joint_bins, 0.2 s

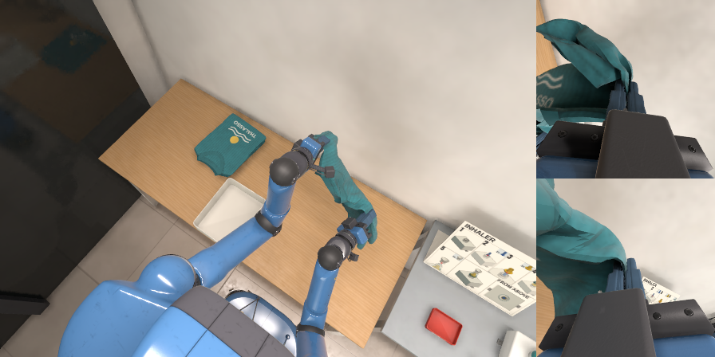R joints -23 15 127 -36 -68 -29, 624 -118 1360, 97 -18 -17, 1 -65 76, 7. L joints -11 58 118 -6 -113 90, 657 122 1559, 88 -8 -46, 46 -4 89, 7. Torso joints 845. Base. Camera 149 -31 2388, 34 24 -91, 57 -82 0

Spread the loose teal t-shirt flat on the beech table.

117 122 111 100 140 178 15 127 132 118 131 127 129 15 128 128 128 128
